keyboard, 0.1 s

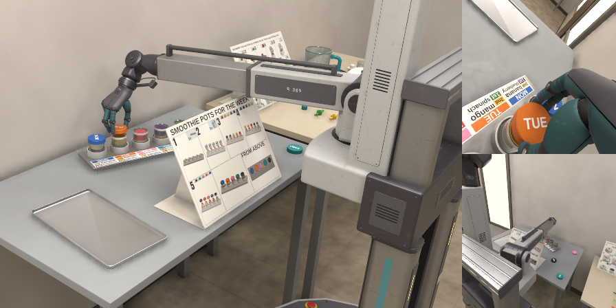R -334 810 1837, 0 100 0, -59 0 -81, 51, tips 15 13 122, 24 79 123, 6 79 123, -8 28 65, -16 31 57. Base. Camera 914, 3 44 90, 100 -6 0

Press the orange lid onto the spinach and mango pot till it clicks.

> x15
